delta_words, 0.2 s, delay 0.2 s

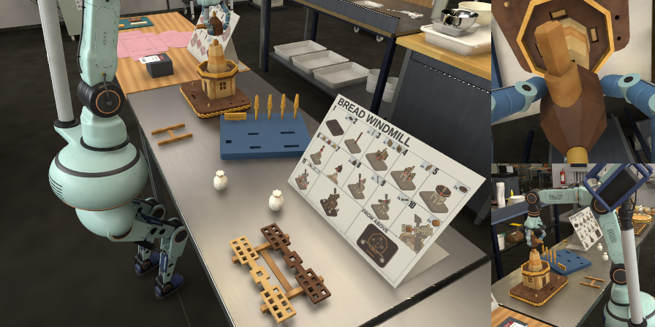R -118 388 1359, 11 99 7, 35 -11 93, 53, tips 0 -33 146, 31 17 147, -30 17 146. Base. Camera 690, 0 61 79, 100 0 0

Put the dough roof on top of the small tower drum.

R down 15 near 3 tipaway 0 close 15t500504499i495497499m505497499 B500500500
